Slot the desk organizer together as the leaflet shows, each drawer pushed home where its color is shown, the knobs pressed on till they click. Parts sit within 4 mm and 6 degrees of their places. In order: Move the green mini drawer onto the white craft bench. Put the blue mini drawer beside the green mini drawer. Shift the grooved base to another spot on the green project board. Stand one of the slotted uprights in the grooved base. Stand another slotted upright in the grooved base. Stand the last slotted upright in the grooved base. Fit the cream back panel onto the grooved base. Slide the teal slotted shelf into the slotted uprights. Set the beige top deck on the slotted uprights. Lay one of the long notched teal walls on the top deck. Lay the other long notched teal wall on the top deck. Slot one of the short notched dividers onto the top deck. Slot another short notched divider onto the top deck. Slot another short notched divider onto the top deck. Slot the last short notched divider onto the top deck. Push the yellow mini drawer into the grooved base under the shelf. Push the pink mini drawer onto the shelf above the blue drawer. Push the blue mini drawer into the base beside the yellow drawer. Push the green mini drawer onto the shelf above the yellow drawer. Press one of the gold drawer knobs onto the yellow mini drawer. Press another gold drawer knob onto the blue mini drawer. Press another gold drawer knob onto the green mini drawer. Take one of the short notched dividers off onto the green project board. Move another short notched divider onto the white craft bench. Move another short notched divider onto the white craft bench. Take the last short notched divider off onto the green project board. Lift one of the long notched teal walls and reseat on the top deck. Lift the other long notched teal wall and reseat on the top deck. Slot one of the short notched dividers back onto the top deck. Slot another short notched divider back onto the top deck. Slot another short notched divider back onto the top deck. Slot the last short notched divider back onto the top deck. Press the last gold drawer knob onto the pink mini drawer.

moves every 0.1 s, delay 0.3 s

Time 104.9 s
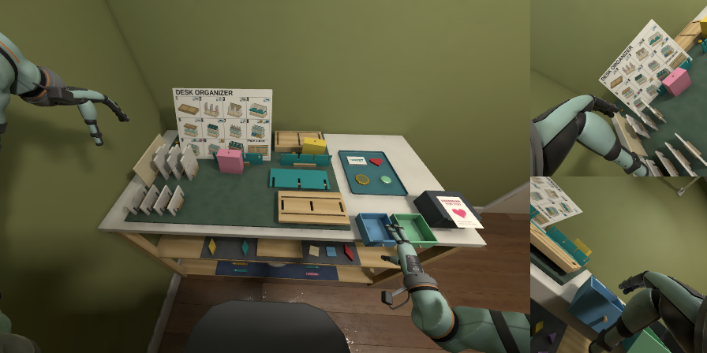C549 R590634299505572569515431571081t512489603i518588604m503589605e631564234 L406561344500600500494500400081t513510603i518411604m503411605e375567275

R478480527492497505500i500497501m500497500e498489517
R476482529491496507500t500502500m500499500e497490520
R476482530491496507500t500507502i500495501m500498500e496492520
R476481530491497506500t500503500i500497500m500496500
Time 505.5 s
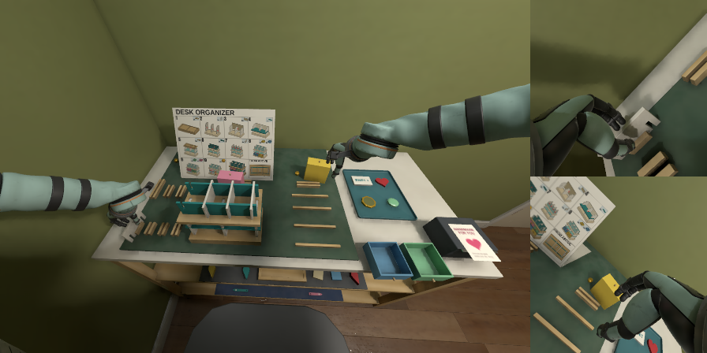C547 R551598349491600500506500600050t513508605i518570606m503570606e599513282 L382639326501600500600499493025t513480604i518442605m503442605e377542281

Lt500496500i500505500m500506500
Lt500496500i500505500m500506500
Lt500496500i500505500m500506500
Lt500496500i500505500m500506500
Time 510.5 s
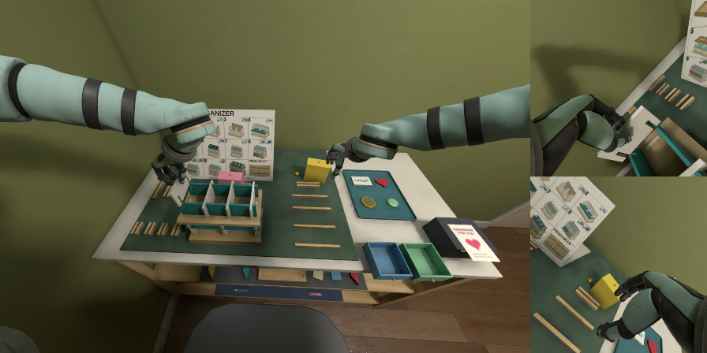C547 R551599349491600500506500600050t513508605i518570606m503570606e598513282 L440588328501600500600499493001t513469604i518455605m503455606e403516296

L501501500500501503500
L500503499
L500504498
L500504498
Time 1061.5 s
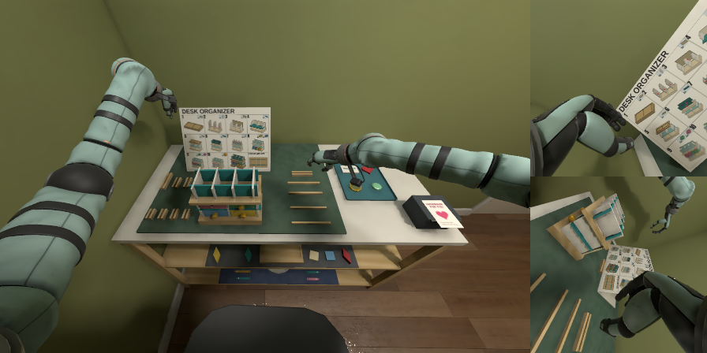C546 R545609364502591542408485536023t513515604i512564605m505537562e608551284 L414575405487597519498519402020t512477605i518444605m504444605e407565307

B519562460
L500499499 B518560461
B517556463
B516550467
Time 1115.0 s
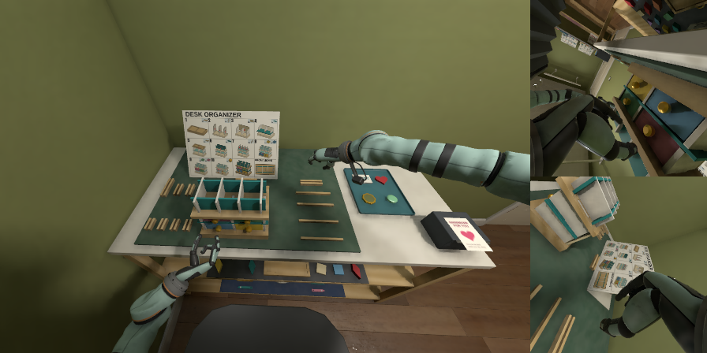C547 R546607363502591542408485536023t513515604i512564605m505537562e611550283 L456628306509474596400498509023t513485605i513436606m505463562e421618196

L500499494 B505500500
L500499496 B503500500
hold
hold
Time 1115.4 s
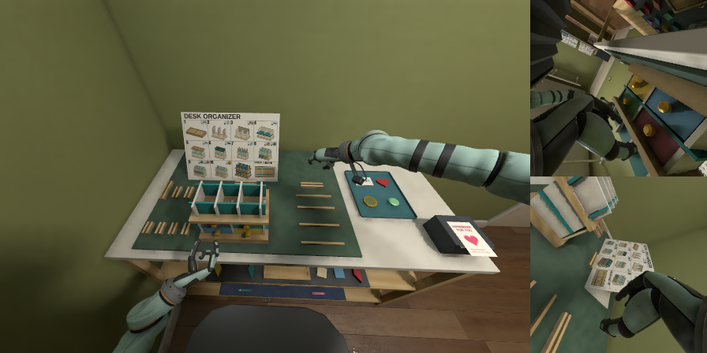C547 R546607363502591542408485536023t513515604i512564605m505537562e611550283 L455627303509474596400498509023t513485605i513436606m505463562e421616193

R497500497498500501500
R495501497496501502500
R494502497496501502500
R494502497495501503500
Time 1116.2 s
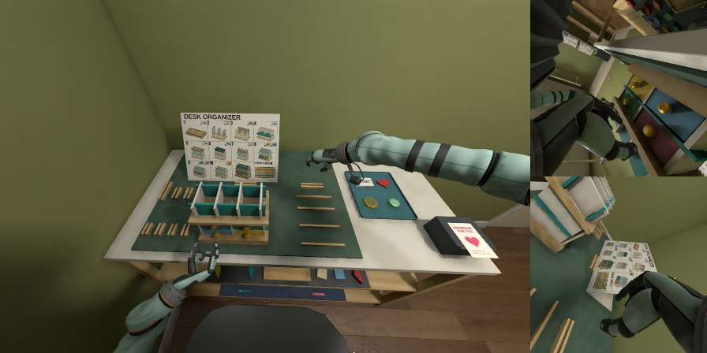C547 R544608362500593537409484538023t513515604i512564605m505537562e610551285 L455628302509474596400498509023t513485605i513436606m505463562e421616192

R489505494490502505500
R487506494490502506500
R487507494488502507500
R486507494487502507500
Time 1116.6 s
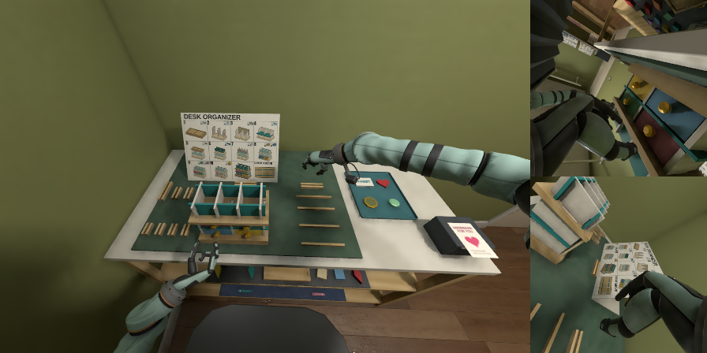C546 R540610360494597525411483543023t513515604i512564605m505537562e608553286 L455628302509474596400498509023t513485605i513436606m505463562e421616192

R485508493487503507500
R484509492486503508500
R483508493484503509500
R483509494484503509500
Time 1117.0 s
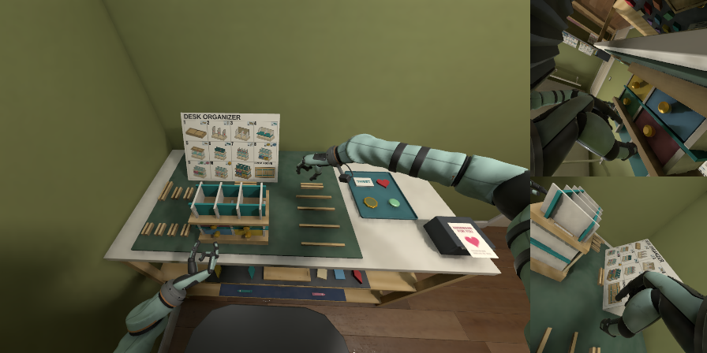C547 R534614357485598508414483549023t513515604i512564605m505537562e604557289 L455628302509474596400498509023t513485605i513436606m505463562e421616192

R483510493484503509500
R483509493484503509500
R483509494484503509500
R483509494484504509500
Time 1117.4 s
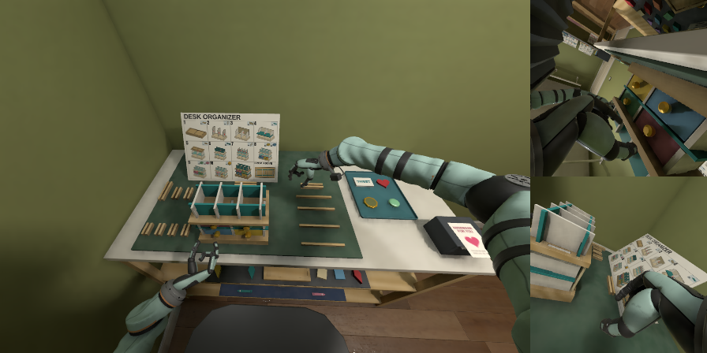C547 R527618355473596489418484556023t513515604i512564605m505537562e599564292 L455628302509474596400498509023t513485605i513436606m505463562e421616192

R484508495484504508500e484523501
R486507495485503508500e483525499
R487507496486503508500e483523499
R487506496488503507500e483520499
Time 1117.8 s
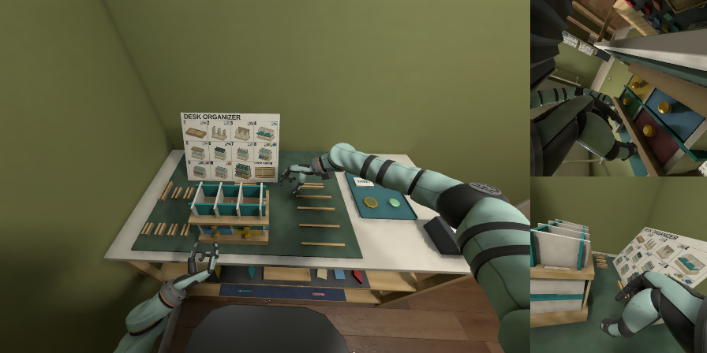C547 R518623351457584465424488564023t513515604i512564605m505537562e593571294 L455628302509474596400498509023t513485605i513436606m505463562e421616192

R488505496488502506500e484519498
R490503496489502506500e485516498
R492503496490502506500e487515497
R493502496492502505500e487513497
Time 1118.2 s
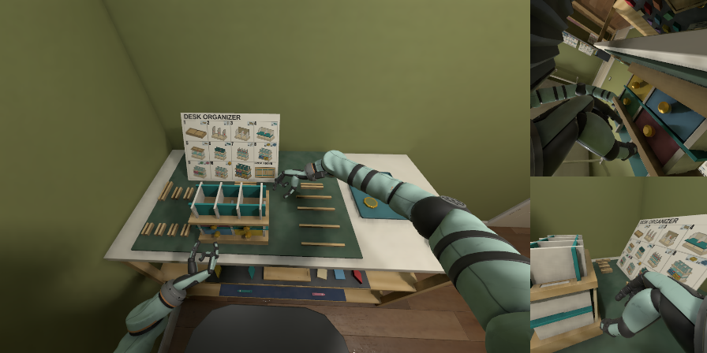C547 R512626349446569451428493569023t513515604i512564605m505537562e586582294 L455628302509474596400498509023t513485605i513436606m505463562e422616192

R492502496493502504500e489511498
R492502496494501503500e490509498
R492502497e492508499
R491501496e494506498
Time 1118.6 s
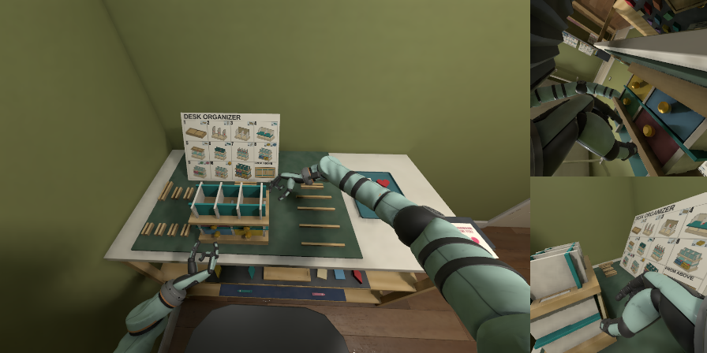C547 R508627348439555443431498572023t513515604i512564605m505537562e580588293 L455628302509474596400498509023t513485605i513436606m505463562e422616192

R491500496e495505498
R492500496e496504498
Re497503499
R499498499
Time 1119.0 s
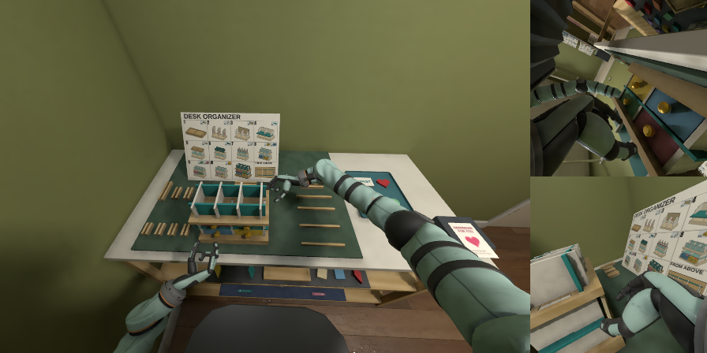C547 R504628347437550441431500573023t513515604i512564605m505537562e576591292 L455627302509474596400498509023t513485605i513436606m505463562e422616192

R500498499
hold
hold
R501499498
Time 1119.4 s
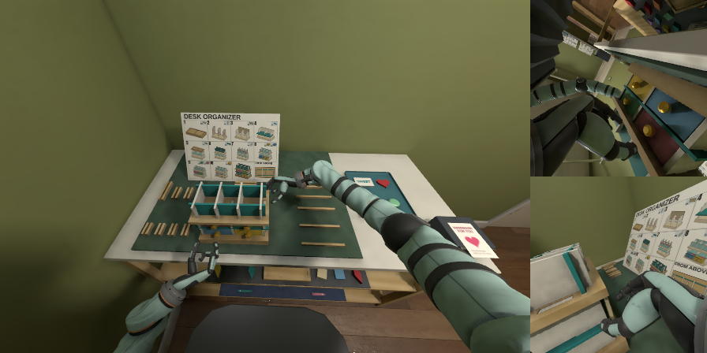C547 R502629346437550441431500573023t513515604i512564605m505537562e575593291 L455628302509474596400498509023t513485605i513436606m505463562e422616192

R500499496
R500499495
R500498494
R500498495
R500498495
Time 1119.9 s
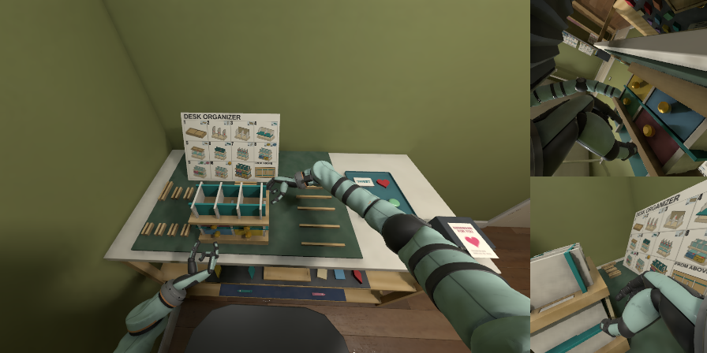C547 R502629345437550441431500573023t513515604i512564605m505537562e576593291 L455628302509474596400498509023t513485605i513436606m505463562e422616192

R500499496
R500499497
hold
R500498498
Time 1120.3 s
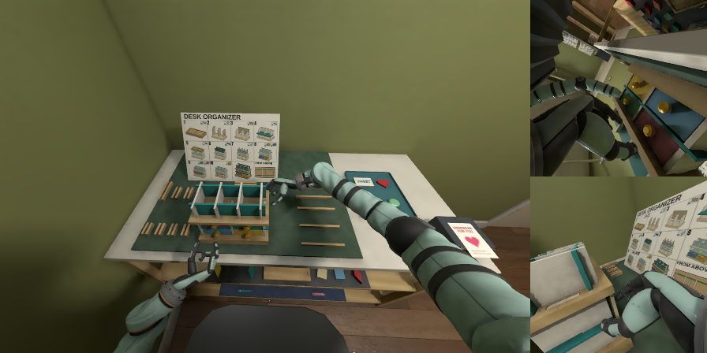C547 R502629344437550441431500573023t513515604i512564605m505537562e578594290 L455628302509474596400498509023t513485605i513436606m505463562e422616192

R500498497
Ri501500500
hold
R500499498
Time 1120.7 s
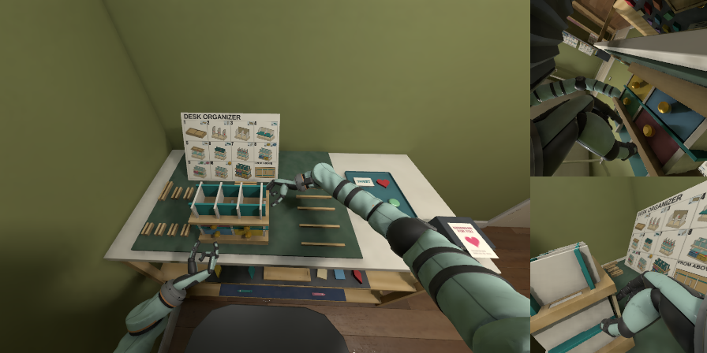C547 R501629343437550441431500573023t513515604i512564605m505537562e578594289 L455628302509474596400498509023t513485605i513436606m505463562e422616192

hold
hold
Ri500499500
R500498498
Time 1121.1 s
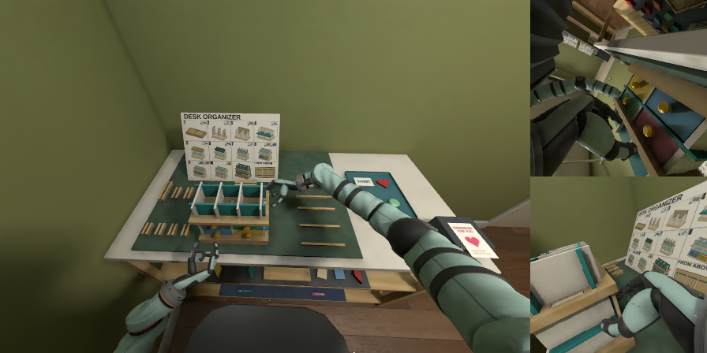C547 R501629342437550441431500573023t513515604i513564605m505537562e578594289 L455628302509474596400498509023t513485605i513436606m505463562e422616192

hold
R500498498
R500499498
R500499498
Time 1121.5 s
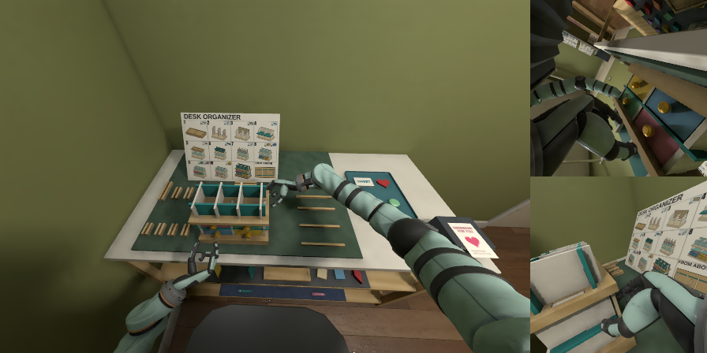C547 R501629342437550441431500573023t513515604i513564605m505537562e579594289 L455628302509474596400498509023t513485605i513436606m505463562e422616192

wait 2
R501498501
R502498504
R503498506
R505497507
R508496507
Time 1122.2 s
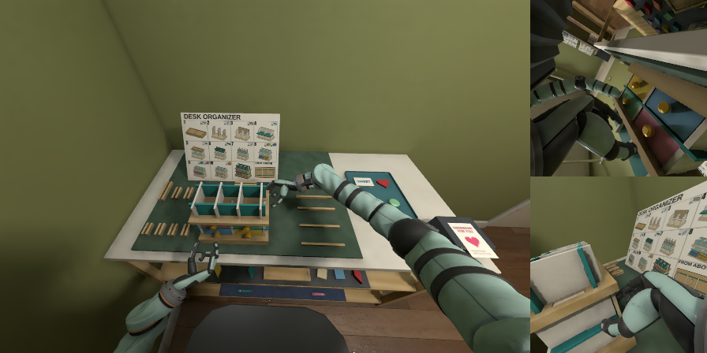C547 R502629342437550441431500573023t513515604i513564605m505537562e579594289 L455628302509474596400498509023t513485605i513436606m505463562e422616192

R511495506
R513494504505500497500
R515492503509499495500
R519490501512497494500
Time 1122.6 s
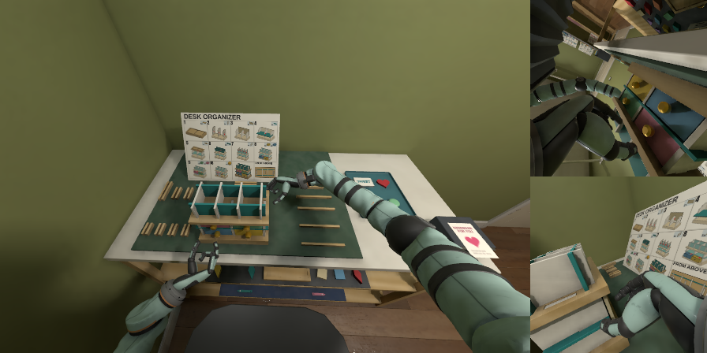C547 R504628345437550441431500573022t513515604i513563605m505537562e577593290 L455628302509474596400498509023t513485605i513436606m505463562e422616192

R523488500513497493500
R526486499513497493500
R527485497513497493500t500497500i500503500
R527485495513498493500t500495500i500506500
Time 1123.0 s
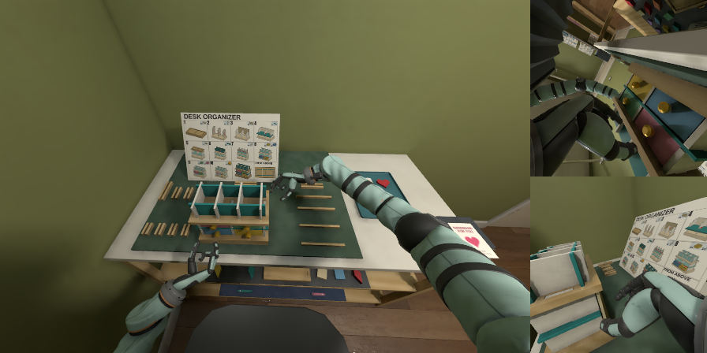C547 R511626347442561446430496571022t513515604i513563605m505537562e583590290 L455628302509474596400498509023t513485605i513436606m505463562e422616192

R526485493512498494500t500498500i500502500e527486490
R525484493510497495500t500494500i500506500
R523484493509497495500t500497500i500502500
R520486494508498495500t500492500i500507500
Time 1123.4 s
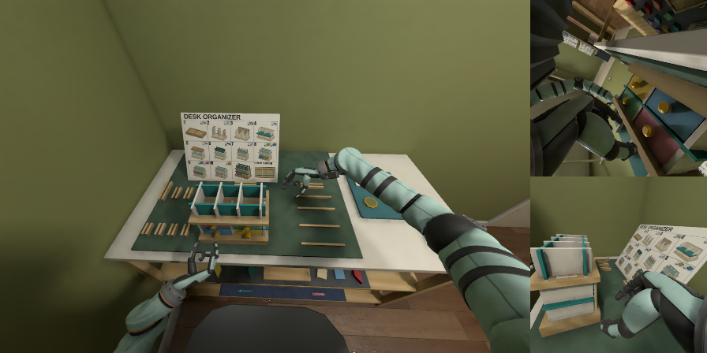C547 R523621347452577458427490567026t513513604i513566605m505537562e595586286 L455628302509474596400498509023t513485605i513436606m505463562e421616192

R517487495507499496500t500498500i500502500
R514488495505499497500t500493500i500506500
R512490495504499498500t500497500i500502500
R509492495504499498500t500492500i500507500
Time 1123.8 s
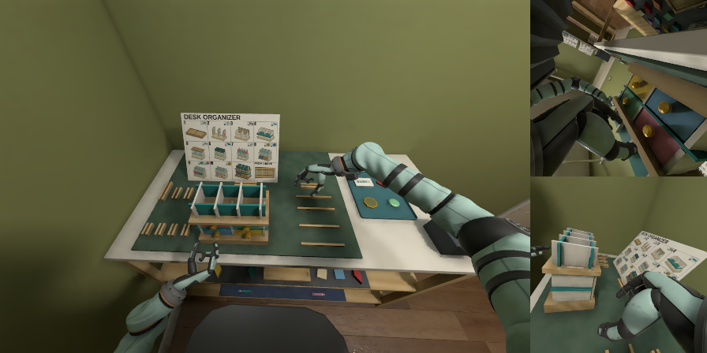C546 R533615344460586469423487563033t513508604i513571606m505537562e604580281 L455628302509474596400498509023t513485605i513436606m505463562e421616193

R507493496503499498500t500489500i500510500
R506494497502499499500t500487499i500513499
R504495497502499499500
hold
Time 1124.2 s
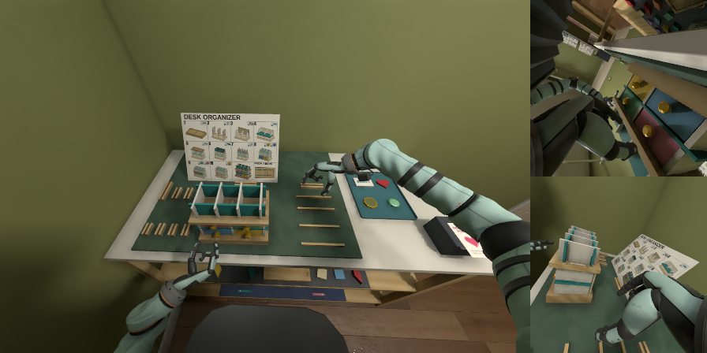C546 R539611343463590475422485561042t512502605i513576606m505537562e609577278 L455628302509474596400498509023t513485605i513436606m505463562e421616193

R500498499
hold
hold
hold
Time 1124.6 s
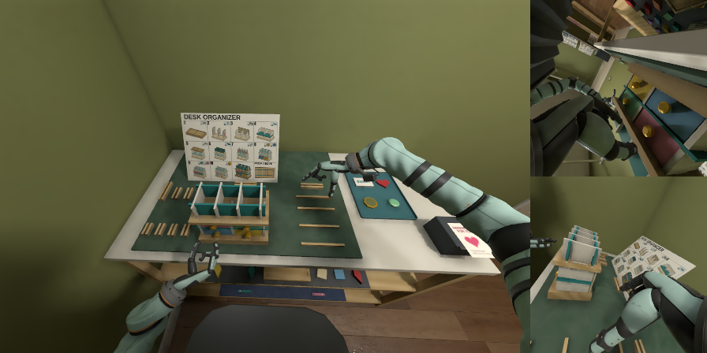C546 R541610342465591477421485560060t512490603i513587604m505537562e611576277 L455628302509474596400498509023t513485605i513436606m505463562e421616193

hold
hold
R499498499
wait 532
L498498498t500503500i500497500
L496497497t500502500i500498500
L493496496t500507500i500493500
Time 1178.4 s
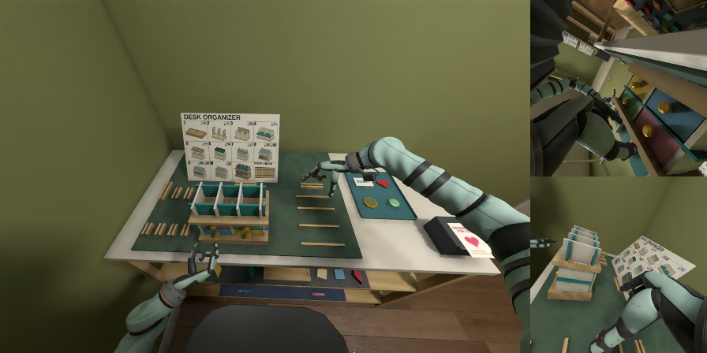C546 R541610342465591477421485560060t512490603i513587604m505537562e611576277 L455628302509474596400498509023t513485605i513436606m505463562e421616193

L490495494t500502500i500499500
L485493491t500506500i500494500
L482492489t500503500i500497500
L480491488t500508500i500492500
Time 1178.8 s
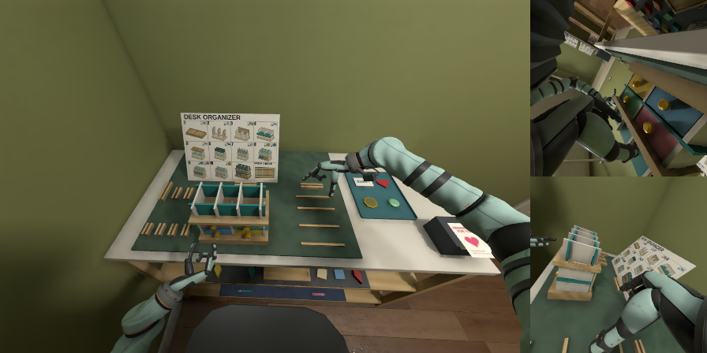C546 R541610342465591477421485560060t512490603i513587604m505537562e611576277 L453627301509474596400498509029t512489605i513432606m505463562e420615192

L479491488t500504500i500497500
L480491489t500508499i500493499
L481492489
L485494491t501510499i500490499
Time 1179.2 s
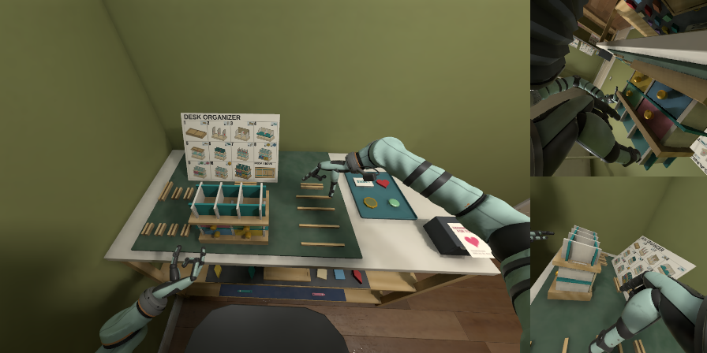C546 R541610342465591477421485560060t512490603i513587604m505537562e611576277 L445624297509474596400498509038t512495605i513426606m505463562e417612188

L489495493t501502500i500498500
L492496495t500505500i500495500
L496497497t500506499i500494499
L498498498
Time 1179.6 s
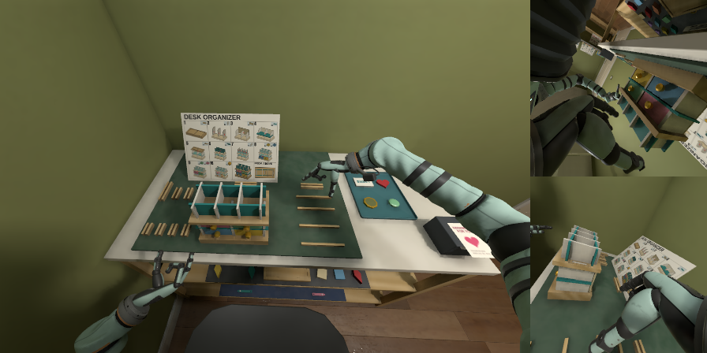C546 R541610342465591477421485560060t512490603i513587604m505537562e611576277 L438621293509474596400498509051t513504604i513417605m505463562e414608184

hold
Lt500502500
hold
hold
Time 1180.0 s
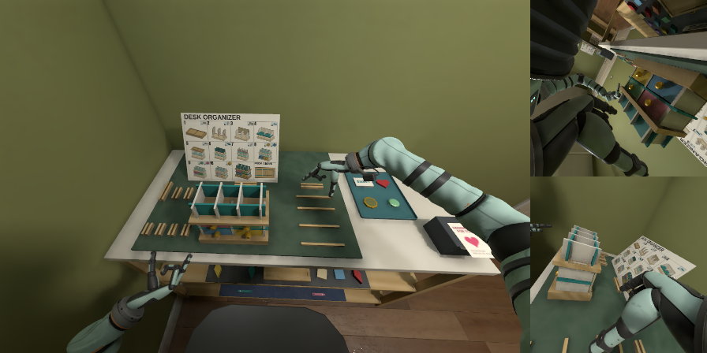C546 R541610342465591477421485560060t512490603i513587604m505537562e611576277 L436621292509474596400498509058t513509603i513412604m505463562e413607183

hold
hold
hold
hold
hold
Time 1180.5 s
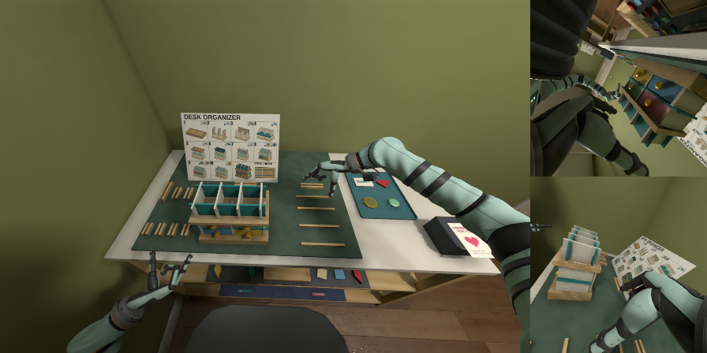C546 R541610342465591477421485560060t512490603i513587604m505537562e611576277 L436621292509474596400498509061t513511603i513411604m505463562e413607183

hold
hold
hold
hold
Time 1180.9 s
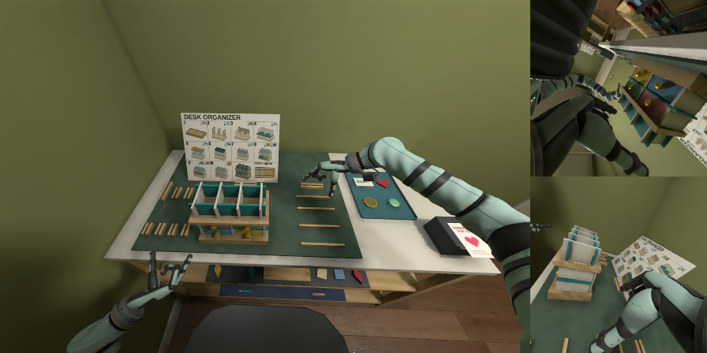C546 R541610342465591477421485560060t512490603i513587604m505537562e611576277 L436621292509474596400498509061t513511603i513411604m505463562e413607183

hold
hold
hold
hold
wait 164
done
